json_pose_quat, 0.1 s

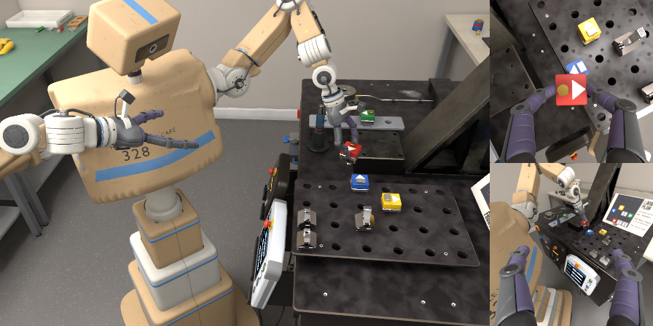R 289 -5 1324, -13 92 -37, 99 12 -6, 126, tips 0 -74 146, 0 74 147. L 322 513 1080, 38 19 -91, 44 -90 0, 42, tips 0 29 146, 0 -30 147. Base. Camera 1044 -246 1827, -69 38 -62, 51 86 -5
{"right": {"position": [0.289, -0.005, 1.324], "rotation": [0.437, -0.562, -0.606, -0.355], "gripper": 0.126, "thumb": [0.000, -0.074, 0.146], "index": [0.000, 0.074, 0.147]}, "left": {"position": [0.322, 0.513, 1.080], "rotation": [0.049, -0.951, -0.219, -0.212], "gripper": 0.042, "thumb": [0.000, 0.029, 0.146], "index": [0.000, -0.030, 0.147]}, "base": [0.000, 0.000, 0.000]}

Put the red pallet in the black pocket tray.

{"left": {"position": [0.330, 0.492, 1.076], "rotation": [0.031, -0.966, -0.138, -0.215], "gripper": 0.027, "thumb": [0.000, 0.015, 0.142], "index": [0.000, -0.008, 0.140]}}
